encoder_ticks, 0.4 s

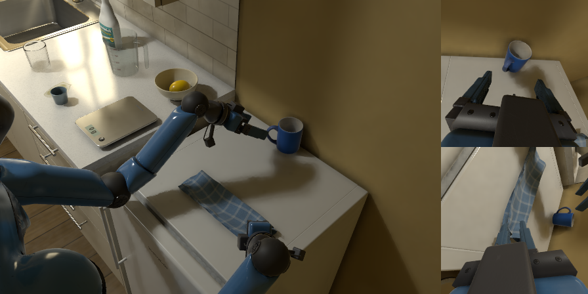R joints 11 19 123 46 -110 -120, 545 -151 54, 42 60 -68, 49 48 73, 24. L joints -6 43 86 14 -75 -2, 793 87 122, 77 -31 -56, -28 -95 15, 94. Torso joints 498. Camera 64 -546 922, 50 54 -68, 74 -67 2
2169,2262,3444,2567,793,681,24,1977,2542,3026,2203,1195,2020,94,498

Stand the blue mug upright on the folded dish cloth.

2230,2233,3526,2597,823,656,24,1964,2584,2861,2232,1396,1873,94,498
